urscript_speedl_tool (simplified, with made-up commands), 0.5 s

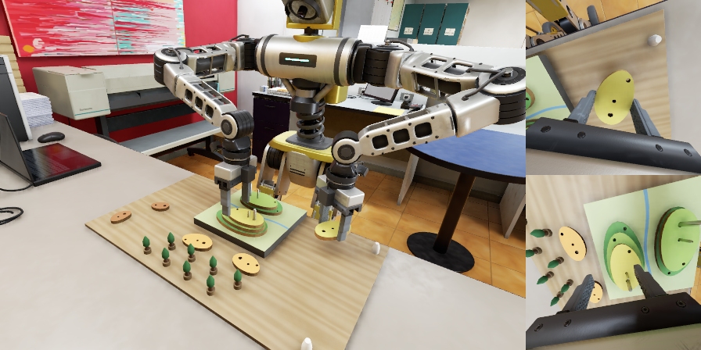R -52 389 643, 0 100 0, 54 1 84, 71. L 187 414 589, -1 100 0, 45 0 -89, 60. Base. Camera 496, 2 43 90, 100 -4 0

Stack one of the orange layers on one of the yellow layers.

right: speedl(in_tool([0.102, -0.151, 0.089, 0.00, 0.00, -0.19]), a=5)
right: rq_move(98)
left: speedl(in_tool([-0.093, -0.251, -0.055, -0.01, 0.01, 1.07]), a=5)
left: rq_move(139)
set_base([0.000, 0.000, 0.000])
